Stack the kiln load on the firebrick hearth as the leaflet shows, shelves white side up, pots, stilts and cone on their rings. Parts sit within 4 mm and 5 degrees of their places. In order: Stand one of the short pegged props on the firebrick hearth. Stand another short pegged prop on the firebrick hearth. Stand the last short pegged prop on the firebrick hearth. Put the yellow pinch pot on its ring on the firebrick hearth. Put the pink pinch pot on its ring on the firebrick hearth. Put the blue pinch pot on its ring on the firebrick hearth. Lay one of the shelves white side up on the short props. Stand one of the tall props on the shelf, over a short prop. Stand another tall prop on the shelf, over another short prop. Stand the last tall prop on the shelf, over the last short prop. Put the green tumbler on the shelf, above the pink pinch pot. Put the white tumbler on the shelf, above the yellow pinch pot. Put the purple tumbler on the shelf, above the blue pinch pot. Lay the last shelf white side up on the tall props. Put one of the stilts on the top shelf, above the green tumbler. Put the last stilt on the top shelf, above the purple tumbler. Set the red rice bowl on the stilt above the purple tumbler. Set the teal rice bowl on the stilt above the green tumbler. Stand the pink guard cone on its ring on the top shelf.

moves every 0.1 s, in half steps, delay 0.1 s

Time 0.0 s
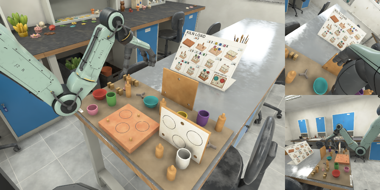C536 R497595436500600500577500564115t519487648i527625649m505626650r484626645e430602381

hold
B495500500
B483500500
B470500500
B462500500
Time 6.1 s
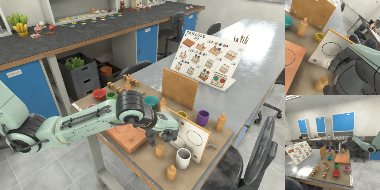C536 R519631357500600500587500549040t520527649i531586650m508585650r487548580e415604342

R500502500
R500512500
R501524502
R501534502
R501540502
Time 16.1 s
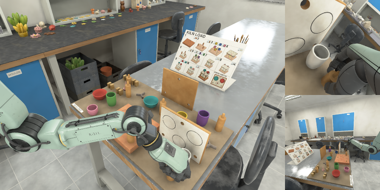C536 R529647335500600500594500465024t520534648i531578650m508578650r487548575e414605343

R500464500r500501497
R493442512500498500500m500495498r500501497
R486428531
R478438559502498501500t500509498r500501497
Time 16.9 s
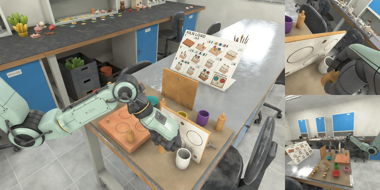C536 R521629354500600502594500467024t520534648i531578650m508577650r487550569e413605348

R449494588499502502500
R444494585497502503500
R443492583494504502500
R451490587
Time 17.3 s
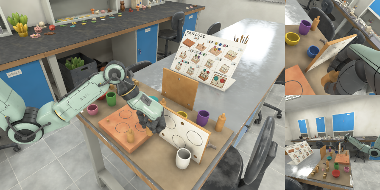C536 R508627375499600499594500465024t519534648i531578650m508577650r486551567e406607354

R460492593
R472494596
R479500598
R483516590504498499500
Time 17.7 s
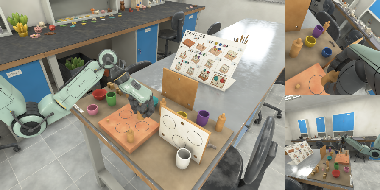C536 R500626396499600498593500464024t519534648i531578650m508577650r486551567e406606361

R485530575
R490534545
R497532518
R499520504
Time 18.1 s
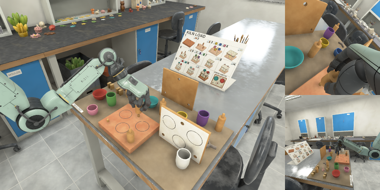C536 R498632407500600499594500465024t519534648i531578650m508577650r486551567e406605364

R500506500
hold
hold
R499504498503498497500
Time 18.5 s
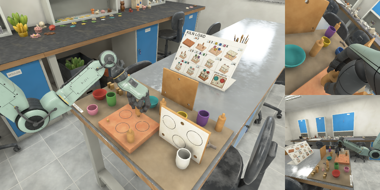C536 R498634408500600500594500465024t519534648i531578650m508577650r486551567e405605364

R499510496503498495500
R499514496501500496500
R499516498
R500520500
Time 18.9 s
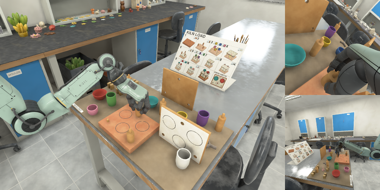C536 R498636407503600501594498466024t519534648i531578650m508577650r486551567e403606362

R500518500
R500510500i499494498r500501500
hold
hold
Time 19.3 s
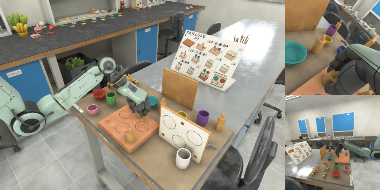C536 R498639407503600501594498466024t519534648i531577650m508577650r486552567e402607361

Rt500507499i499496499m500497499
Rt500502500i500499500m500499500
Rt501500500i500501500m500501500
Rt500499500
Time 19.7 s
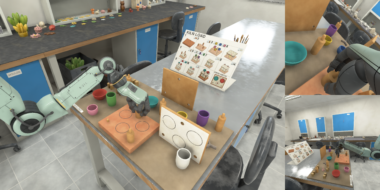C536 R498639407503600501594498466025t519533649i531578650m508577650r486552567e402607361

Ri500501500m500501500
Rt500499500i500501500m500501500
Rt500497500i500503500m500503500
Rt500494500i500506500m500507500r500498503
Rt500495500m500506500r500497507
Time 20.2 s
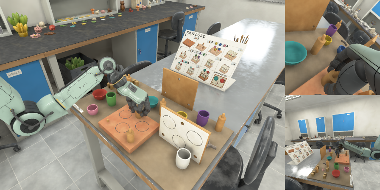C536 R498639407503600501594498466033t519529649i531582650m508581650r487552568e402607361

Rt500498500r500497508
Rr500498508
Rr500499505
Rr500500504
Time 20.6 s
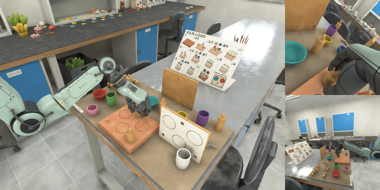C536 R498639407503600501594498466039t519527649i531585650m508585650r487548577e402607361

hold
hold
R500482500
R500462500t500499500i500501500m500501500
R500436500
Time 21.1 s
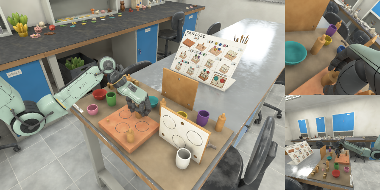C536 R498636407503600501594498466039t519527649i531585650m508585650r487548580e403606362

R499418504500496500500
R499412525500486500500
R497420547500478500500
R494446566500470500500
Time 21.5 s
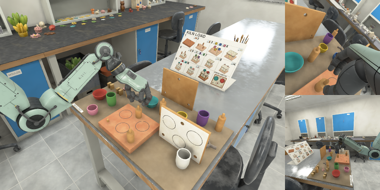C536 R498619411503600501596497472041t519527649i531586650m508586650r487548580e408604367

R492476579502466501500
R490496580502466499500
R490504580502464499500
R489508582502464499500
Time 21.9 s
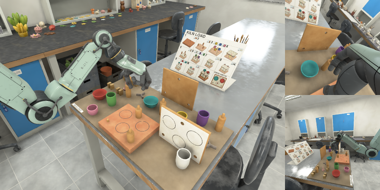C536 R496614425503600502600497494041t519527649i531586650m508586650r487548580e410602372

R486510587504464499500
R481510591504464499500
R478508594502464499500
R476508597502466499500
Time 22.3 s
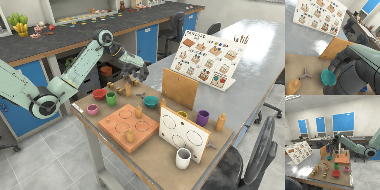C536 R493616445502600504598497522041t519527649i531586650m508586650r487548580e411600376

R475512599502466499500
R474516597500464500500
R478520594500464500500
R478526590500464500500
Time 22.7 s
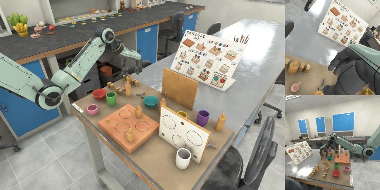C536 R488618466501600503588497547041t519527649i531586650m508586650r487548580e413596385

R479530585498466501500
R481534578498468501500
R485538569498470501500
R489536549500478500500
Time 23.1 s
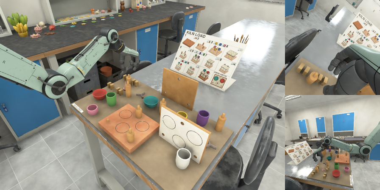C536 R483626487500600500571500571041t519527649i531586650m508586650r487548580e416589395

R495530526502488499500
R498518509
R500506500502498501500
hold
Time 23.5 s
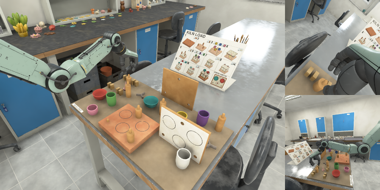C536 R482631492500600500565500576041t519527649i531586650m508586650r487548580e417588397

hold
R500512500
R501526502
R500536500
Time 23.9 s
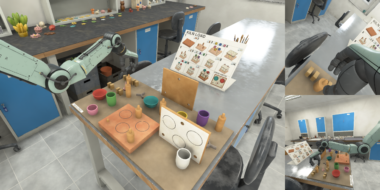C536 R482633492500600500564500577041t519527649i531586650m508586650r487548580e417588396

R500540500499502498500
R502544499
R500542500t500503500i500498500m500498500
R500534500t500506500i500494500m500495500
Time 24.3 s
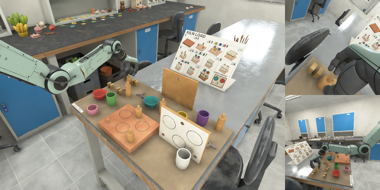C536 R482642492500600500565500576041t519527649i531586650m508586650r487548580e416588396

R500526500m500495500
R500514500t500505500i500494500m500495500
Rt500499500i500494500m500494500
Rt500499500i500494500m500495500
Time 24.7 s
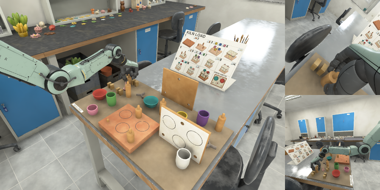C536 R482647492500600500565500576030t519532649i531580650m508581650r487548580e416589396

Ri500499500m500494500
Rm500494500
Rt500502499i500498499m500499499
Rt500507499i500495499m500499499r500500499
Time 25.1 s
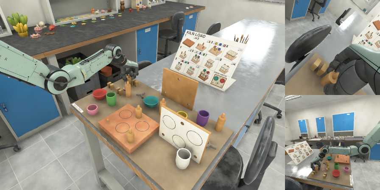C536 R482647492501600500565500576027t519530649i531577650m508575651r487548580e416589396

Rt501510498i499494499m500498498r500500496
R500496500
R500482500m500496498r500500496
R500462500r500500497
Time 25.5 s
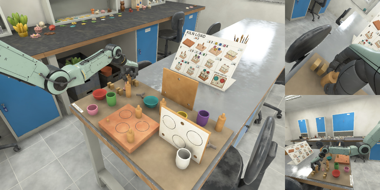C536 R482646492500600500565500576025t519532649i531575650m508576650r487548576e416589396

R499436498r500500497
R498416492499498502500r500501497
R492406481497496503500t501509498i499494498r500501497
R488406466497494503500t501511498m500496499r500501497
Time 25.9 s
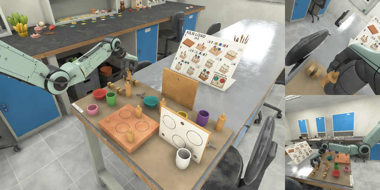C536 R482634491500600500565500576025t519532649i531575650m508575649r487549573e416588396

R478422440495490506500r500501497
R470446419496488507500r500501497
R467476408494486508500r500501498
R465502402494486508500m499495498r500501498
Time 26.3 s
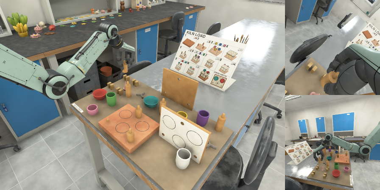C536 R477617479498600498559503580024t519532649i531575650m508575650r487550569e416592390

R466520404493484506500
R468530405495484504500
R472530404498484499500
R477528400500482494500
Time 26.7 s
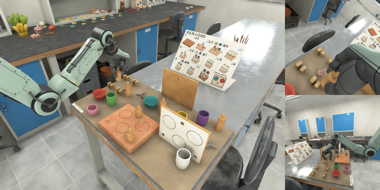C536 R469619458495600495550507587024t519532649i531575650m508575650r486551567e410601376

R486520396503484489500
R494512393506486486500
R496512393505488490500
R494516395503492495500
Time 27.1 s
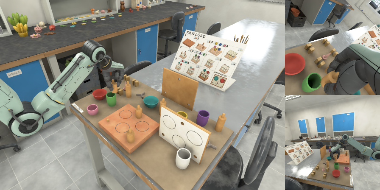C536 R466624436505600499539499592024t519532649i531575650m508575650r486551567e398608359

R491518398501496502500
R489522399500498506500
R489526405498498507500
R488528416496498507500
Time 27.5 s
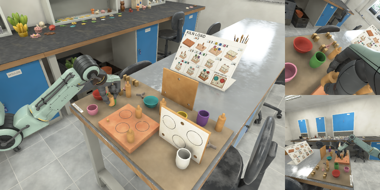C536 R465627413505600502535497593024t519532649i531575650m508575650r486551567e388610348

R491528440496498507500
R496526466
R497516484
R499504496499500502500
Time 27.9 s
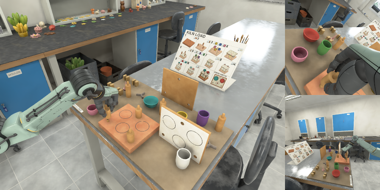C536 R462634399501600500534499594024t519532649i531575650m508575650r486551567e381611344

hold
Rt500511498m500496499
R500500500
R500504500501500502500
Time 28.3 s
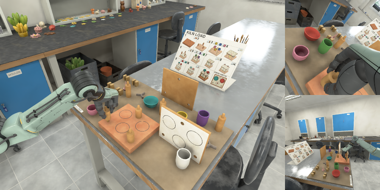C536 R462634399500600500534500594024t519532649i531575650m508575650r486551567e382611345

R500510500501500504500
R502516499
R502518499
R499518498
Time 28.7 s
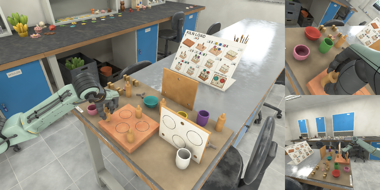C536 R462636399498600500534500594024t519532649i531575650m508575650r486551567e382611344

R499516498
R500510500
hold
hold
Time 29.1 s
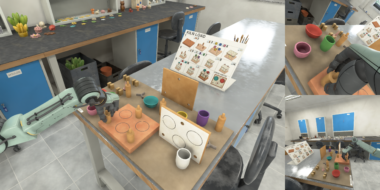C536 R462639399498600501534500594024t519532649i531575650m508575650r486551567e381611344

Rt501508498i500495499m500497499
Rt500503500i500498500m500499500
Rt500499500i500501500m500501500
hold
Rt500499500i500501500m500501500
Ri500501500m500501500
Rt500497500i500503500m500503500
Rt501494500i500508500m500508500r500499504
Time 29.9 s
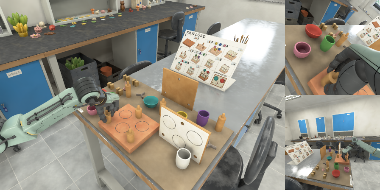C536 R462639399498600501534500594028t518530649i531577650m508577650r486551567e381611344

Rt501495500r500497507
Rt501499500r500497508
Rr500499507
Rr500500506
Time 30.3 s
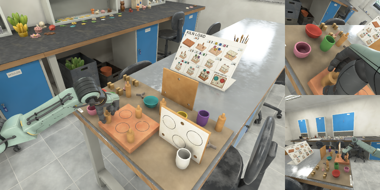C536 R462639399498600501534500594040t519526649i531585650m508585650r487548574e381611344

hold
hold
R498482501
R498460501
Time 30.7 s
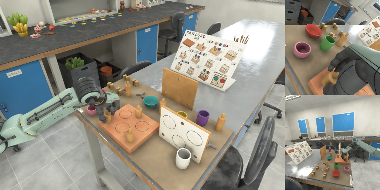C536 R462639399498600500534500594039t519527649i531585650m508585650r487548579e381611344

R500436500t500497499i500504499m501504499
R506418500501500502500t500493499i500507499m501507499
R522408498t500490500i500510500m500510500
R543408496t500491500i500509500m500509500
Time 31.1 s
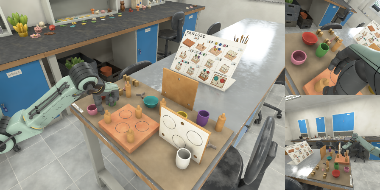C536 R464621399498600501534500594051t519521649i531591650m508591650r487548579e391610347

R569428494499498502500
R592456494
R603482495
R605500496502502499500
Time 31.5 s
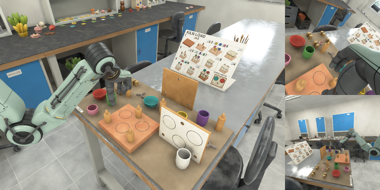C536 R483610398497600500533501594062t519516649i531597650m508597650r487548579e413605352

R603514497502508499500
R601524502502512499500
R598534513501520498500
R594540522501528498500
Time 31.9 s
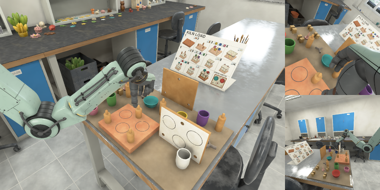C536 R505615398496600502542500591063t519515649i531597650m508597650r487548579e426599353

R591540527501530496500
R592538529501530496500
R593532527500524494500
R597528524498516494500
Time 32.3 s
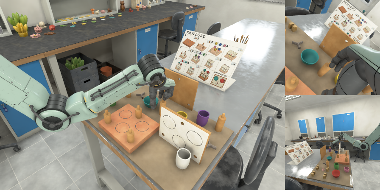C536 R523622404496600503558500581063t519515649i531597650m508597650r487548579e432595356

R595526518498510494500
R589528513498508494500
R576536509496506495500
R558548506
